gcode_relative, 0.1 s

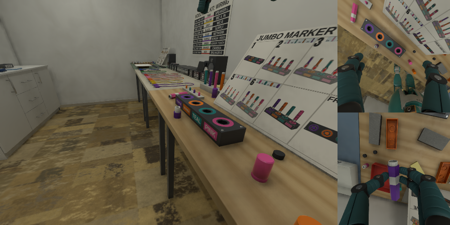R 384 -416 207, -5 -11 -99, 34 93 -12, 19, tips 0 -18 145, 12 17 146, -12 17 146. L 564 176 312, 0 0 -100, 0 -100 0, 126, tips 0 75 145, 12 -74 147, -12 -74 147. Base. Head 38 24. Camera 176 57 207, 72 56 -40, 62 -79 0

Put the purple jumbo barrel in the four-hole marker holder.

T1 G91 G1 X0.0 Y0.0 Z0.0 A0.0 B0.0 C0.0 S4.3
M100 (base) 4.2 13.2 0.0
